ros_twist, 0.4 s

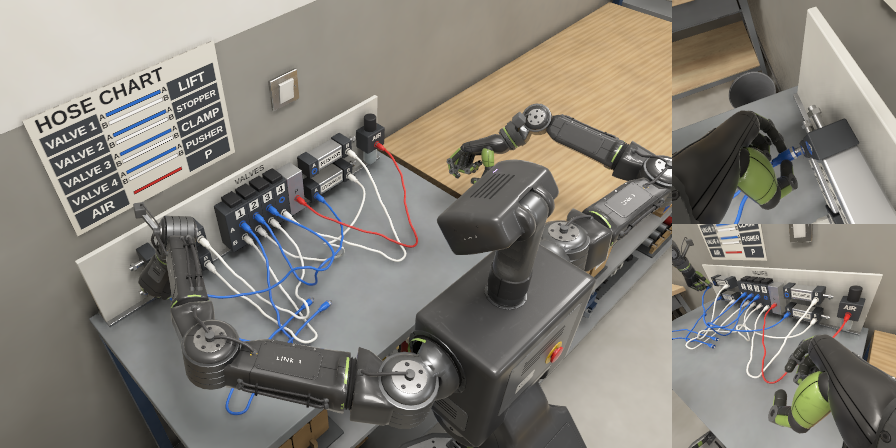R 363 -338 182, -17 65 -74, 97 26 0, 15, tips 17 26 107, 17 68 108, 6 44 74, -10 41 66, -22 39 60. L 657 332 122, 41 -39 -83, -1 -91 42, 3, tips 19 -33 107, 20 -57 108, 7 -46 62, -11 -44 56, -22 -42 51. Base. Camera -284 616 1147, 55 -46 -70, -67 -74 -4

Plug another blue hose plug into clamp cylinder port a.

right_twist: {linear: {x: 0.001, y: 0.000, z: 0.000}, angular: {x: 0.00, y: 0.00, z: 0.00}}
right_gripper: {position: 0.015}
right_thumb: {thumb_x: 0.000, thumb_y: 0.000, thumb_z: 0.000}
right_index: {index_x: 0.000, index_y: 0.000, index_z: 0.000}
right_middle: {middle_x: 0.000, middle_y: 0.000, middle_z: 0.000}
right_ring: {ring_x: 0.000, ring_y: 0.000, ring_z: 0.000}
right_little: {little_x: 0.000, little_y: 0.000, little_z: 0.000}
left_twist: {linear: {x: 0.023, y: -0.005, z: -0.007}, angular: {x: -0.01, y: 0.11, z: -0.09}}
left_gripper: {position: 0.000}
left_thumb: {thumb_x: 0.000, thumb_y: 0.000, thumb_z: 0.000}
left_index: {index_x: 0.000, index_y: 0.000, index_z: 0.000}
left_middle: {middle_x: 0.000, middle_y: 0.000, middle_z: 0.000}
left_ring: {ring_x: 0.000, ring_y: 0.000, ring_z: 0.000}
left_little: {little_x: 0.000, little_y: 0.000, little_z: 0.000}
cmd_vel: {linear: {x: 0.000, y: 0.000}, angular: {z: 0.000}}
